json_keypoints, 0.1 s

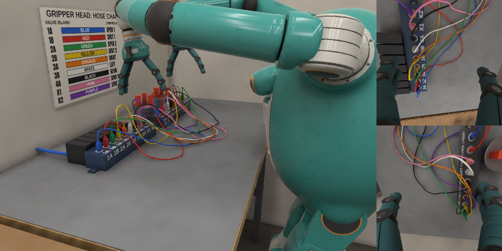R 508 -265 216, -13 1 -99, 99 0 -13, 126, tips 0 -75 145, 12 73 147, -12 73 147. L 530 57 207, -15 -2 -99, -99 1 15, 126, tips 0 75 146, 12 -74 147, -12 -74 147. Base. Camera 69 861 391, 34 -89 -32, -94 -35 -1
{"right": {"points": [523.5, -265.6, 335.0, 436.0, -264.6, 225.1, 581.0, -264.5, 206.8], "thumb": [0.0, -74.8, 145.4], "index": [11.5, 73.4, 146.9], "middle": [-11.5, 73.4, 147.1]}, "left": {"points": [547.8, 58.8, 325.7, 458.0, 57.6, 217.7, 602.5, 55.8, 196.3], "thumb": [0.0, 75.0, 145.5], "index": [11.5, -74.0, 146.8], "middle": [-11.5, -74.1, 146.7]}, "base": [0.0, 0.0, 0.000]}

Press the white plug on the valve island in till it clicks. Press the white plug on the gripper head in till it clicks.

{"right": {"points": [471.9, -277.9, 342.9, 384.2, -276.8, 233.3, 528.6, -276.8, 214.5], "thumb": [0.0, -75.2, 146.1], "index": [11.5, 73.0, 146.7], "middle": [-11.5, 73.0, 146.9]}, "left": {"points": [511.0, 69.2, 338.6, 420.9, 68.1, 230.9, 565.3, 66.4, 209.1], "thumb": [0.0, 74.9, 145.6], "index": [11.5, -73.9, 146.9], "middle": [-11.5, -74.1, 147.0]}, "base": [0.1, 0.0, 0.000]}
